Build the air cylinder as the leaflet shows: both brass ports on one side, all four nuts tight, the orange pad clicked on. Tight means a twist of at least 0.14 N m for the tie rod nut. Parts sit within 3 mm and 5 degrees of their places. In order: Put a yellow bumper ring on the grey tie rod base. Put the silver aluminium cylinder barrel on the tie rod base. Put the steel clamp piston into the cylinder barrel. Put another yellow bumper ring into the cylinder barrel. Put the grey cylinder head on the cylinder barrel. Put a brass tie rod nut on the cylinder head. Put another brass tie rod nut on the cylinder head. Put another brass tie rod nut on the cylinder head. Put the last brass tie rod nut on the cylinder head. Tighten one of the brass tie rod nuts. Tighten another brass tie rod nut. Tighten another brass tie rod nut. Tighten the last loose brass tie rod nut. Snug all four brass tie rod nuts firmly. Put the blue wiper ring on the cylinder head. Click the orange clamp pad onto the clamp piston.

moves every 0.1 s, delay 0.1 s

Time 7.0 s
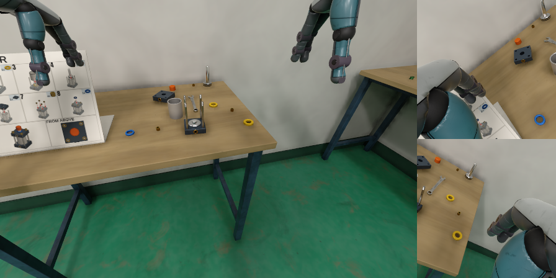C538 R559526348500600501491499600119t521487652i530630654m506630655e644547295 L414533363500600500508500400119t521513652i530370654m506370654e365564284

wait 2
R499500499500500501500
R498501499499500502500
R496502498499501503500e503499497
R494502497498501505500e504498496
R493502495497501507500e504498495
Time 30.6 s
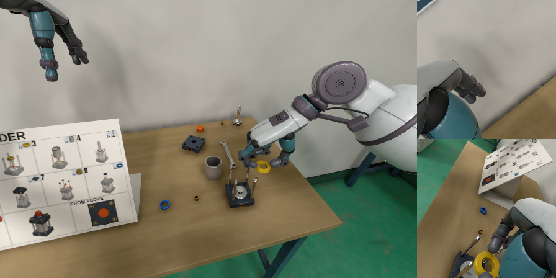C538 R537589334500600500400500496018t524531634i525584635m509555579e652576280 L413533371500600500508500400119t521514652i530370654m506370654e368566290

R473499507501493500500
R484503504500496500500
R492507501500498500500
R498507500
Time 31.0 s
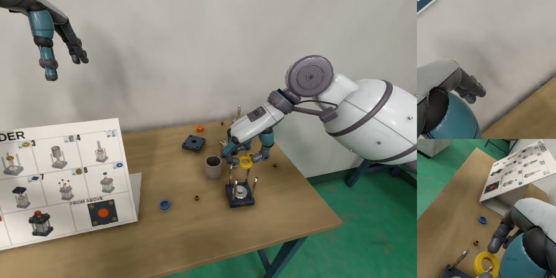C538 R528588337501600500401501487018t524531634i525584635m509555579e641579292 L413533370500600500508500400119t521514652i530370654m506370654e368566290

R500504500
R501501500500500501500
R500500500
hold
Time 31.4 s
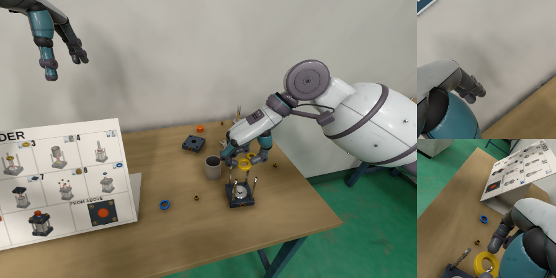C538 R527590337500600500401500487018t524531634i525584635m509555579e641580292 L413533370500600500508500400119t521514652i530370654m506370654e368566290

R501502500
R504507500
R505517500
R503528500
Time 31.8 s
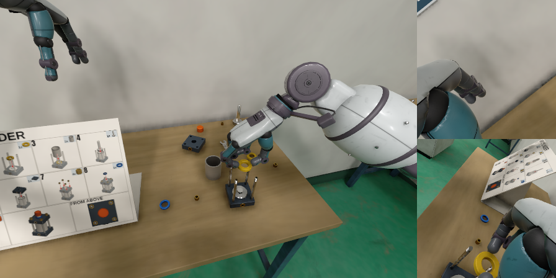C538 R528592337500600500401500487018t524531634i525584635m509555579e641580291 L413533370500600500508500400119t521514652i530370654m506370654e368566290

R502538499
R501542499
R501539500t501506498m500501500
R501533500i501494498
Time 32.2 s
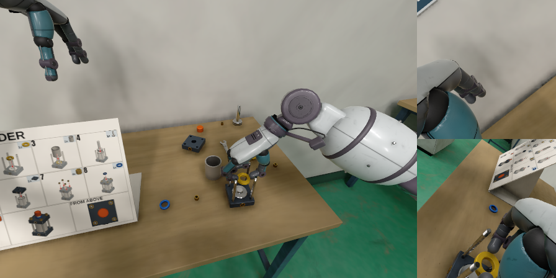C538 R529607337500600500401500487018t524531634i525584635m509555579e643586286 L413533370500600500508500400119t521514652i530370654m506370654e368566290

R501524500
R500516500
R499508500
R498505500
